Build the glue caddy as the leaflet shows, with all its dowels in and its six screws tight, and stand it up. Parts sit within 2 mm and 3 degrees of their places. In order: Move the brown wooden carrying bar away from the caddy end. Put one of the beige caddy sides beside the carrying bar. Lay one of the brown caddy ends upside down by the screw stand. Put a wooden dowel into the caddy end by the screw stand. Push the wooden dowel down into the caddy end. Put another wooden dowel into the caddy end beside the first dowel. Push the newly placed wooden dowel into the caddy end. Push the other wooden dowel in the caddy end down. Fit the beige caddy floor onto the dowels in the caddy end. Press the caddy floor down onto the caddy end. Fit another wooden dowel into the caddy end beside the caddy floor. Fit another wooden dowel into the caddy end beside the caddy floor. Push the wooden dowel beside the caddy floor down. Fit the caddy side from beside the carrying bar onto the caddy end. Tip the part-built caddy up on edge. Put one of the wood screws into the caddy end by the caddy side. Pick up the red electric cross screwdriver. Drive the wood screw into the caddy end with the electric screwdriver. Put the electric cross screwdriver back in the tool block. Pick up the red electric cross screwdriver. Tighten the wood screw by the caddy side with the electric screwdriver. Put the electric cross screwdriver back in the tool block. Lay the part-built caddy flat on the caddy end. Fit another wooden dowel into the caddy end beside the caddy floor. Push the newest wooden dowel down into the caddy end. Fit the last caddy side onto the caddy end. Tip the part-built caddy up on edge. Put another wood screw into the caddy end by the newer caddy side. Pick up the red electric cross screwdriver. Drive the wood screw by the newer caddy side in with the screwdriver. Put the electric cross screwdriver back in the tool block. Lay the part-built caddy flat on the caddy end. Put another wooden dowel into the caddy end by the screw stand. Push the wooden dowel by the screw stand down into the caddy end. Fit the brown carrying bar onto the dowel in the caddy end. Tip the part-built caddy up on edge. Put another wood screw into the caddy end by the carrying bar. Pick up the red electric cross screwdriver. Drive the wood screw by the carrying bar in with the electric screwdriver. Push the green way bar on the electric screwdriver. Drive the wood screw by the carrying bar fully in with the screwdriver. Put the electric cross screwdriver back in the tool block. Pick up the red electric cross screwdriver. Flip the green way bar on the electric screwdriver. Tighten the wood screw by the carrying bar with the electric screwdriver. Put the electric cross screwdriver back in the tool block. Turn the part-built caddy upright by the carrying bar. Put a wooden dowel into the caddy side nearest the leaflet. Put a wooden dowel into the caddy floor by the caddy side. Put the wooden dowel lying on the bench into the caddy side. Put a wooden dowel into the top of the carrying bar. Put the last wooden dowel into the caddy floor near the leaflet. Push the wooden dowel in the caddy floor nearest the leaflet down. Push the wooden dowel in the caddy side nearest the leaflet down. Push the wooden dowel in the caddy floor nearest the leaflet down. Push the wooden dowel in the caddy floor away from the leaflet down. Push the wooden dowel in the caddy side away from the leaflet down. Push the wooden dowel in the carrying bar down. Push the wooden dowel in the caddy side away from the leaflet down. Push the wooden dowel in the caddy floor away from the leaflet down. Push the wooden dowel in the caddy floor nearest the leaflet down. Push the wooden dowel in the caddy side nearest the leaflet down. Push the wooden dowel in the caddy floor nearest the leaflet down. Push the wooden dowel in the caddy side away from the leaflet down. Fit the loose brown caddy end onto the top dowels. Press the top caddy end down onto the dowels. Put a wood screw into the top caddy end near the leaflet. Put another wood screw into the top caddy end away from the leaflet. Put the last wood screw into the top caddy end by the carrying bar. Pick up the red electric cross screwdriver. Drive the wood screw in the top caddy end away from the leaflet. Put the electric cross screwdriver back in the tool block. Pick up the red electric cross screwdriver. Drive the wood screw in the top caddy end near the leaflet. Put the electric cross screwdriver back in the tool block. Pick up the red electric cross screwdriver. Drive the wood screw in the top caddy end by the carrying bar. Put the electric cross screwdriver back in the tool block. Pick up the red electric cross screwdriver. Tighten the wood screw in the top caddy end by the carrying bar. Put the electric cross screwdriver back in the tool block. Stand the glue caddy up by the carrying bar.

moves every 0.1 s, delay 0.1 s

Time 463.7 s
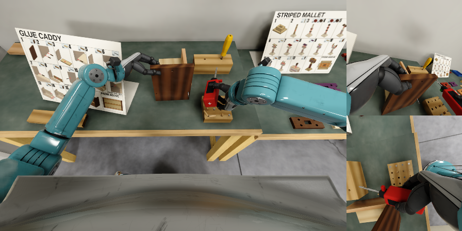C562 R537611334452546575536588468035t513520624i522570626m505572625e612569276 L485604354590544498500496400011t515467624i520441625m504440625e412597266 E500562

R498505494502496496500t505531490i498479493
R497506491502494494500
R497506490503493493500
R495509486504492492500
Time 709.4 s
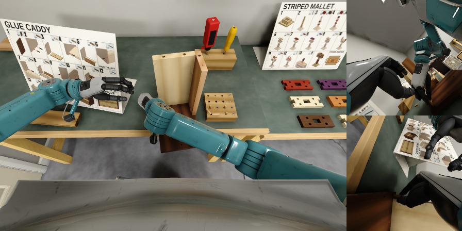C562 R484628332532581550420495559000t516537625i516555627m506544568e555600269 L461604326582556511443582501044t515482625i521424626m504424626e383575262 E500562

R499501500
hold
R499501500
hold
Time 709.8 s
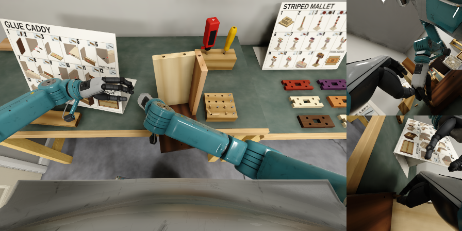C562 R484629332532581550420495559000t516537625i516555627m506544568e555600269 L461604326582556511443582501044t515482625i521424626m504424626e383575262 E500562

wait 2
R500501499
R500502499
R500503499
R500503499
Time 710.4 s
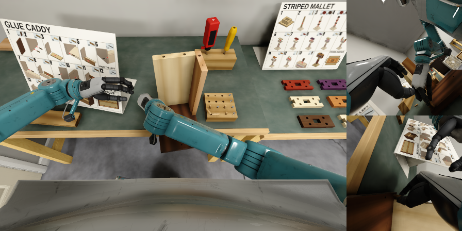C562 R484629332532581550420495559000t516537625i516555627m506544568e555600269 L461604326582556511443582501044t515482625i521424626m504424626e383575262 E500562

hold
L500500500
hold
Rt501508498i501493498m500500499
Rt501509497i501492497
R500502500i501491497m500500498
R500503501
